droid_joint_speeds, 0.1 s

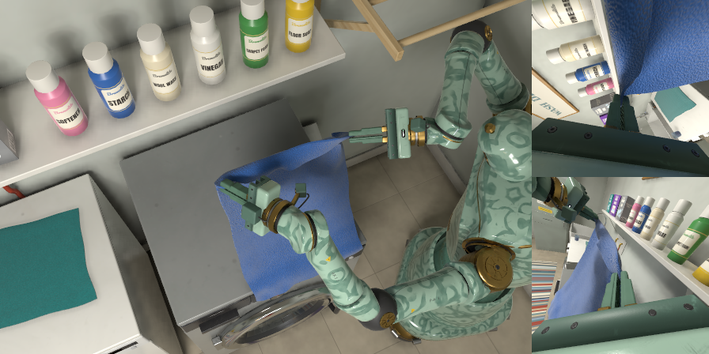R joints 154 5 -87 98 -147 88 27, 507 122 1294, 93 34 -17, 37 -74 56, 4. L joints 119 44 -48 67 92 -76 87, 722 351 1322, 94 -25 -23, -7 51 -86, 3. Torso joints 197. Camera 458 750 2305, 18 -41 -90, -93 -36 -2

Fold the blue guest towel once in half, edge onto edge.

[0.12, -0.04, -0.39, -0.17, 0.09, 0.19, -0.42, 1.00, -0.02, -0.34, -0.15, -0.21, -0.42, 0.20, 0.13, 1.00, 0.000]
